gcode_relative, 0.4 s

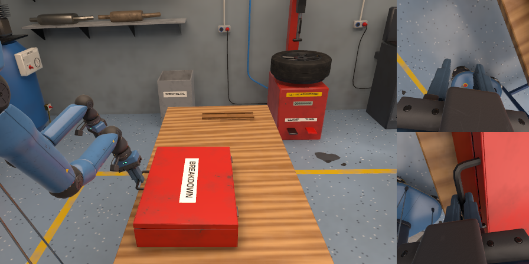R 496 74 102, 29 -21 -93, 73 -59 36, 10. L 469 358 163, 24 5 -97, 20 -98 0, 40. Base. Camera 99 -907 834, 52 72 -45, 80 -60 -4

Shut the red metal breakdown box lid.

T1 G91 G1 X-0.7 Y-0.3 Z-12.4 A0.4 B0.9 C-0.1 S7.1
